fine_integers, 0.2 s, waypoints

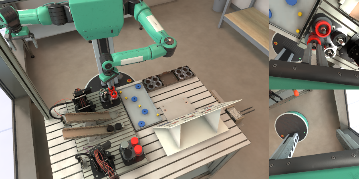R 295 -449 1169, -1 -1 -100, 0 -100 1, 110. L 505 -3 948, 0 0 -100, 51 -86 0, 12. Base. Camera 1331 -14 1926, -61 12 -78, 21 98 -1
29455,-44911,116860,31340,3,-173,11000,50476,-282,94758,-30281,-8215,-15,1213,0,0,0

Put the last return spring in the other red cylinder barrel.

29460,-44924,116852,31342,2,-178,11000,50507,-293,94167,-30284,-8214,-14,982,0,1,3
